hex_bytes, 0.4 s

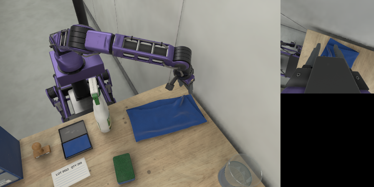R 206 681 547, 27 94 22, 63 0 -78, 46. Camera 751, 0 80 60, 100 0 0

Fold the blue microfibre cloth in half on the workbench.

7B582A8B58137727816C7
